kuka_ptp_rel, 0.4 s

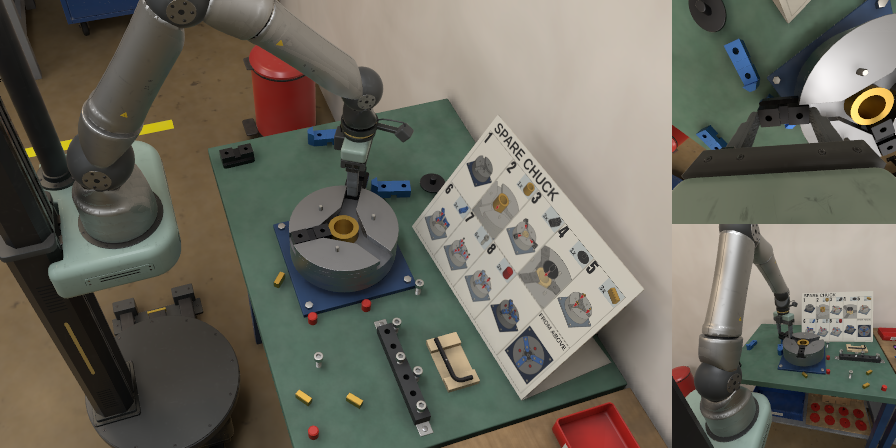R joints 14 25 7 110 -4 45 26, 508 -72 109, 0 -1 -100, -51 -86 1, 72. Torso joints 539. Base. Camera 156 -967 1140, 21 59 -78, 95 -31 1

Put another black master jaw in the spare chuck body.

PTP_REL {A1 1.37, A2 -0.50, A3 -0.21, A4 0.93, A5 0.18, A6 -0.47, A7 -1.64}
GRIP(61.7)
